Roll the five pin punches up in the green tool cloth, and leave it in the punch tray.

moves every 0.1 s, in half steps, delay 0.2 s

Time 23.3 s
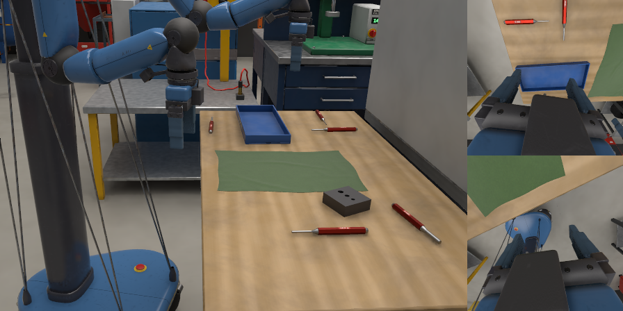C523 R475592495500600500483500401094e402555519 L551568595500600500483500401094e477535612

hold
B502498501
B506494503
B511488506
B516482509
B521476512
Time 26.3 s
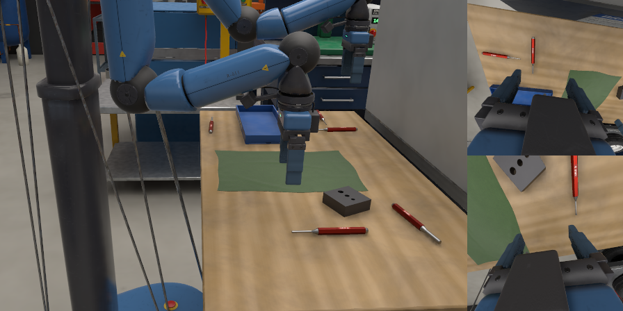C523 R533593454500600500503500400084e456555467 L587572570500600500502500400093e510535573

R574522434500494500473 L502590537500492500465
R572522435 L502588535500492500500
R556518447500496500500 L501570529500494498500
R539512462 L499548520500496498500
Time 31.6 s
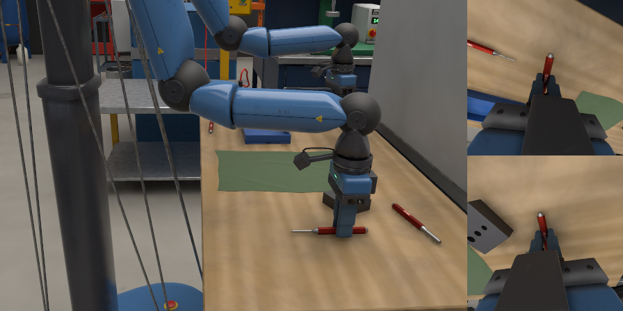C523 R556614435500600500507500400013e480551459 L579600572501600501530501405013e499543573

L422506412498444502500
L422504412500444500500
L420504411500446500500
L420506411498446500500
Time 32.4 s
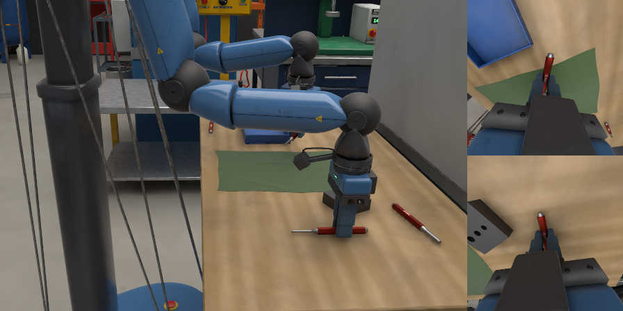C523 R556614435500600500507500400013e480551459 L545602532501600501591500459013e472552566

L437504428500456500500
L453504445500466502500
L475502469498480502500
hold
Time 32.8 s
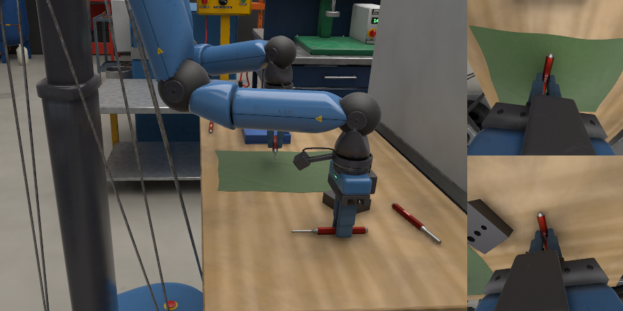C523 R556614435500600500507500400013e480551459 L529603515501600501600499496013e467553564

hold
hold
hold
hold
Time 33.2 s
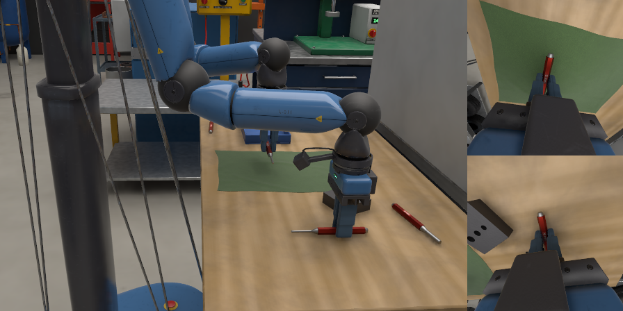C523 R556614435500600500507500400013e480551459 L526603511500600500600500505013e466553564

L500514498
L500528498
L500532500
L500532500
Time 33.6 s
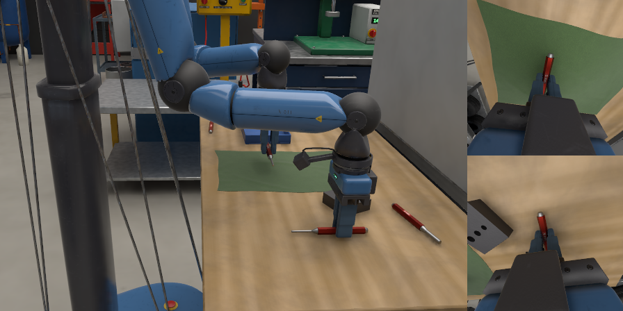C523 R556614435500600500507500400013e480551459 L526606511500600500600500505013e466553563

L498530500
L498524500500500500510
L500512500500500498505
hold
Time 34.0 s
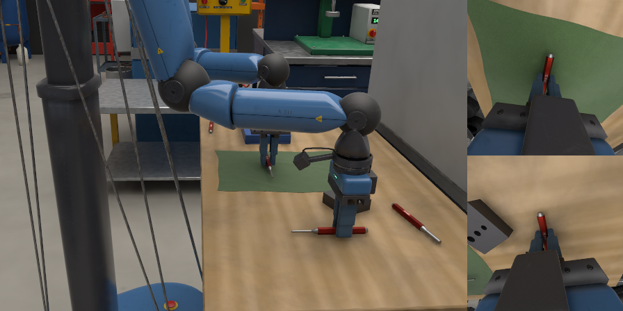C523 R556614435500600500507500400013e480551459 L526613511500600500600500505013e466553564

hold
hold
hold
hold
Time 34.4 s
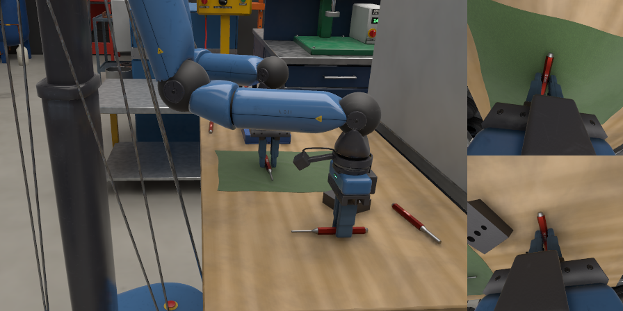C523 R556614435500600500507500400013e480551459 L526614511501600500600499505018e466553564

hold
R500474500 L500476500
R497450504500498500500 L501450504500500500518
R484438524500486500500 L512440526
R468440547500472500500 L523442555
R451464573500458500500 L535464581
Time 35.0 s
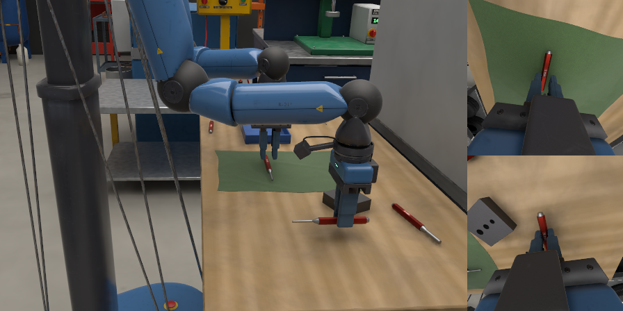C523 R556607435500600500509500400013e480551459 L527607511501600500600499505018e466553564

R440492589500448502500 L542488598
R435504596500444502500 L547500605
R435504596502444500500 L549500604
R435504596502444500500 L549500604
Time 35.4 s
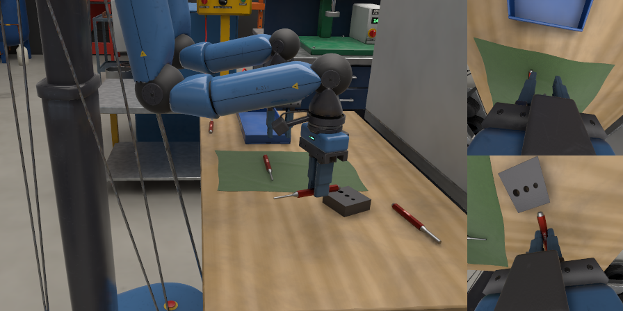C523 R544601452500600499542499409013e468554464 L535600530500600500600500505036e466554568

R435504594502442500500 L549500604
R435504594502442500500 L549500604
R435504596502444500500 L549500606
R435506596500444500500 L549500606
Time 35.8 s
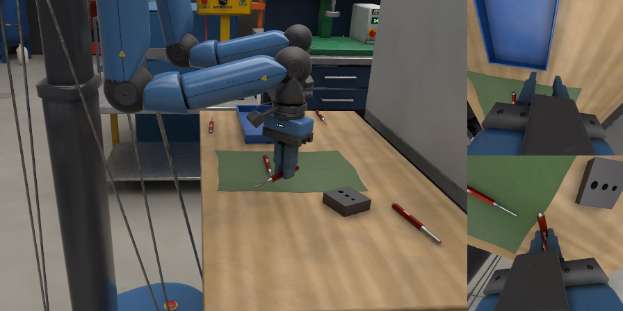C523 R530602473500600500576499435013e453555467 L546600553500600500600500505036e468553571

R435506596500442500500 L549500606
R435504594502442502500 L551500606
R440504591502446502500 L551500606
R448504576502456502500 L549500604
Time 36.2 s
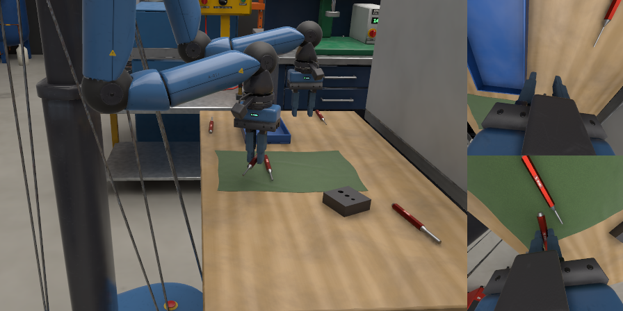C523 R516603494501600499596499474013e444554462 L557600576500600500600500505036e476552574

R460502558502466502500 L549500604
R478502533502480500500 L549500604
L548500600
L540498584
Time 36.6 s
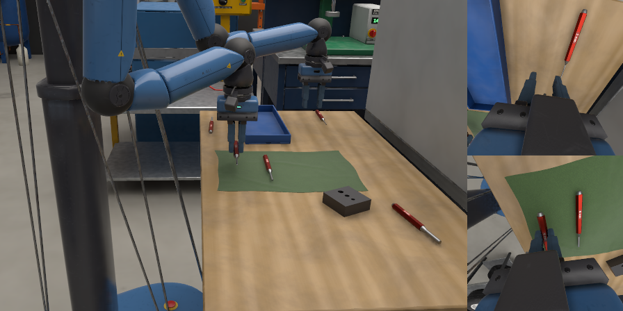C523 R506603509500600499600500504013e445554458 L568600600500600500600500505036e488548581

L531498566
L516498535
L504498511
hold
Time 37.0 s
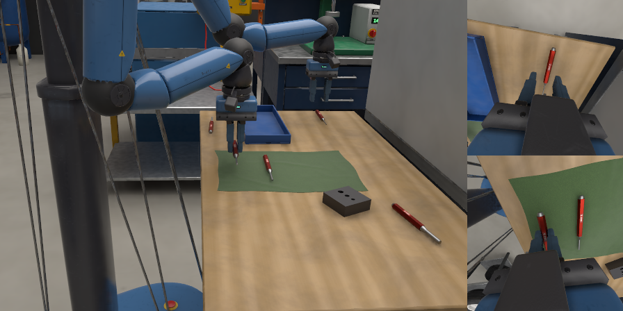C523 R505603510500600500600500505013e445554458 L576600617500600500600500505036e499541590

hold
hold
hold
L502502498
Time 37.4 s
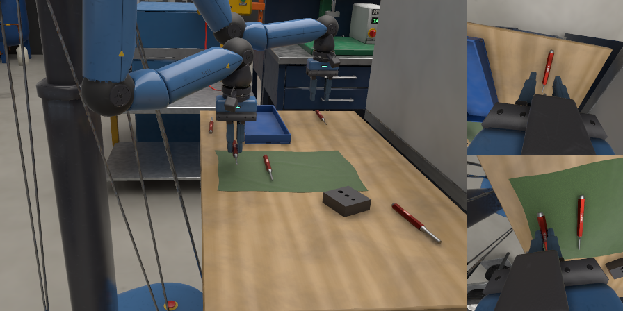C523 R505603510500600500600500505013e445554458 L576600617501600500600499505036e500541591

hold
hold
hold
R498512500 L505516497
R498528500 L509536493500502502500
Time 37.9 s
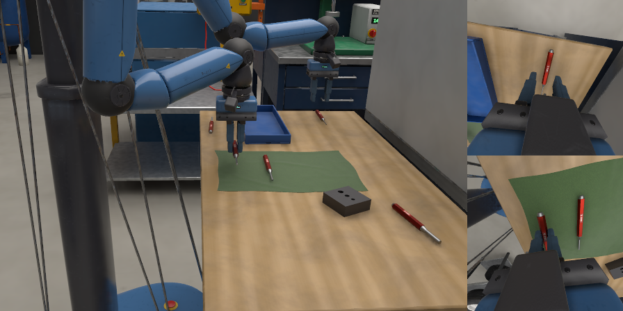C523 R505603510500600500600500505013e445554458 L576600617501600500600499505036e500540591

R500534498 L509546493
R502532498 L509546493
R500528500 L505540495
R498522500 L500532498
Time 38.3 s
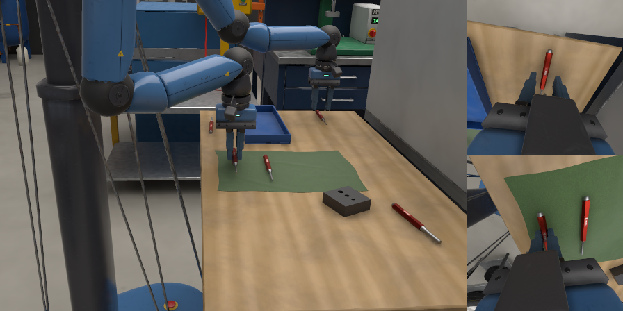C523 R505609510500600500600500505013e445554458 L578608615499600500600501504036e502539591

R498512500 L500518500
hold
hold
R500498500500500502510 L500498500500500500464
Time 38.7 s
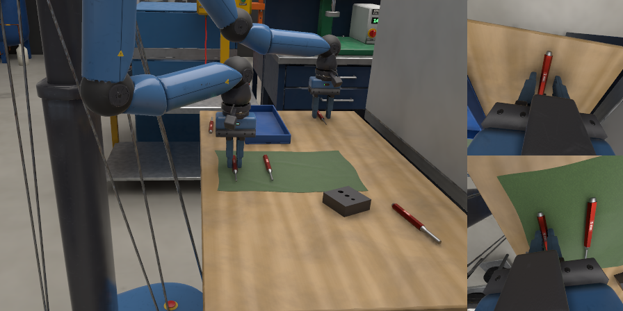C523 R505614510500600500600500505013e444554458 L579614615500600500600500504036e504538591

R500500500500500502505
hold
hold
hold
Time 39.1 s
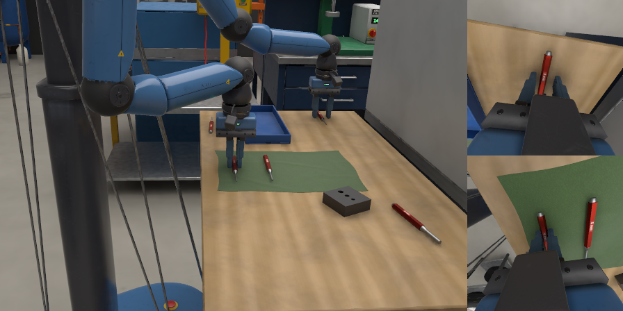C523 R505614510499600500600501505013e445554458 L579614615500600500600500504036e504538591

hold
hold
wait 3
R500474500 L500472500
R505448497500500500518 L497446495
